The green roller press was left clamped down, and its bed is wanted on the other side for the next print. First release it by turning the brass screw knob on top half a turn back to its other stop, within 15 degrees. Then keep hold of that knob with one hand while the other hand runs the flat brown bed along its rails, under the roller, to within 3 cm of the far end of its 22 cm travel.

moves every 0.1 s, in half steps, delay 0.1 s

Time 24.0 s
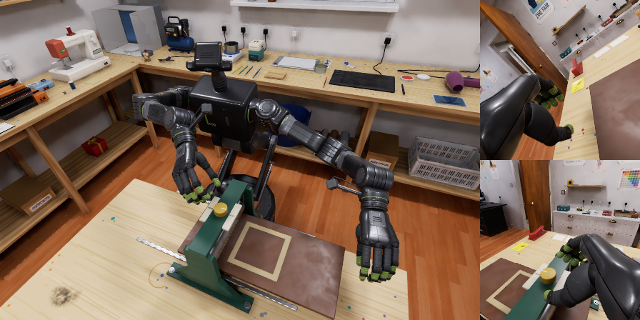C541 R475616358557571458473468409060t515509625i521585626m504583625r488584622l472587610e407610462 L565645320486586451522551583039t515480624i521426625m504427626r488425622l472423610e579650434

R524534468t500503500i500495500m500495500r500495500l500496500 L500530500497530500500t500490500i500513500m500512500r500512500l500511500
R516528479500500500500m500495500r500495500l500496500 L500532500497530500500t500491500i500506500m500506500r500505500l500511500
R506518492t500503500i500495500m500495500r500495500l500497500 L499532502496528502500t500498500i500506499m500504499r500506500l500506500
R503508500t500503500i500495500m500495500r500495500l500497500 L496532505496526502500t500497500r500503500l501504499
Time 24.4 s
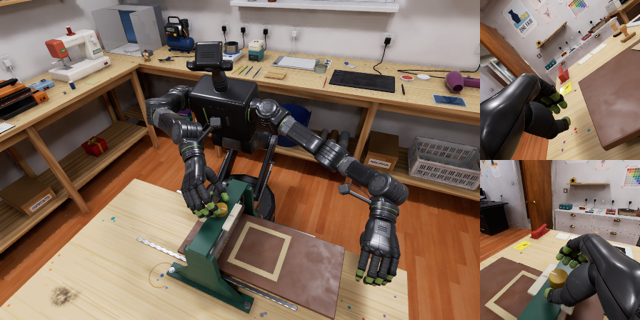C541 R481622351557571459473469409051t515513625i521579626m504577625r488578622l472582610e418615459 L566652319476585454539552576011t515467624i521441626m504442626r488440622l472437610e575651430

R500506503500500500500t499504500i500494500m500495500r500495500l500496500 L494534505497520500500t500499499i500503499m501502499
Rt498505500i500494500m500495500r500495500 L492530504497512500500t501492497i500505499m501503499l500501500
Rt498505500i500494500m500495500r500495500l500496500 L491528506t500499500i500499500m501500500
Rt497505500i500494500m500495500r500495500l500496500 L491524508500502500500t500494499i500501500m500501500
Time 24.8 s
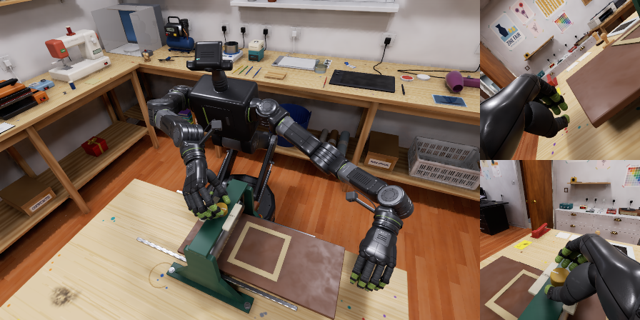C541 R481623351557571459474469409039t518517625i521572626m504571625r488572622l472578610e419616459 L564659320469584456549554568004t516463623i521444624m504444625r488443622l473441609e571651427

Rt497505500i500494500m500495500r500495500l500496500 L492514507t501489497i499504498m500502499
R499500504t498505500i500494500m500500499r500495500l500496500 L494506505t499502501i500499501m499499501
Rt498503500i500494500r500495500l500495500
Rt498501499i500494499m500501499r500494500l500495500 Lm500498501
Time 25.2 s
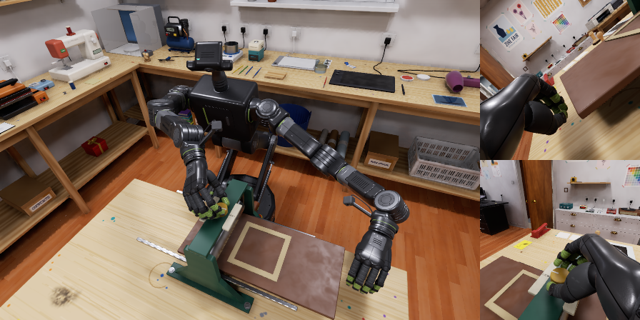C541 R481623351557571459473469409029t517522625i521565626m504568626r488567622l472573610e419616458 L563663320468584456549554568000t516457622i521445624m504445624r488443622l472441609e572654428

Ri500494500r500494499l501495500
Ri500494500r500493499l501494500
Rr500493499l500494500
Ri500494500l500494500
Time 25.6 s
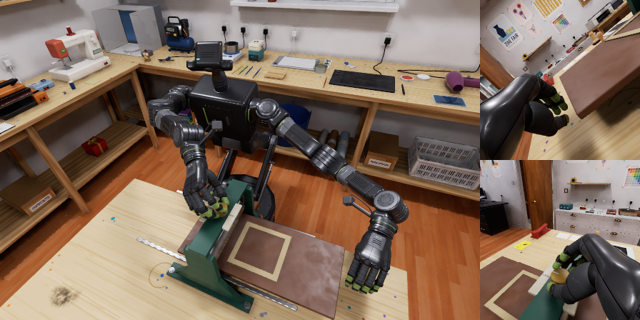C541 R482623350557571459474468409027t516522624i521558626m504569625r488564622l473566610e419616458 L563663320468584456549554568005t515463624i521443626m504443625r488443622l472441609e572654428

Ri500495500l500495500
Rt501517496i499492496m500497499 L496498505
Rt502531490i499486492m500493498
Rt504541483i499481489m500490496
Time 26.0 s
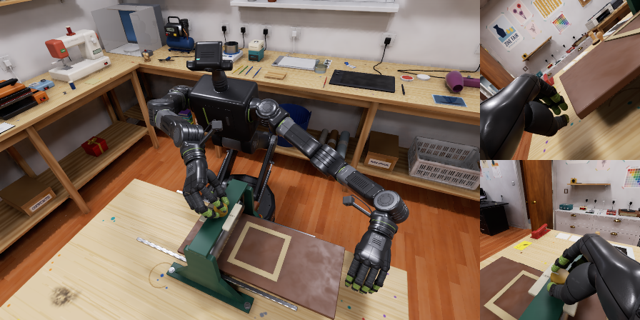C541 R482623350557571459474468409024t515522624i521553626m504569625r488561622l473560610e419616458 L563663320468584456549554568005t515463624i521443626m504443625r488443622l472441609e572655428

Rt504539484r500495499
Rt504538484i498478489m501489496r500492497l500498499
Ri499477489m501488497
hold
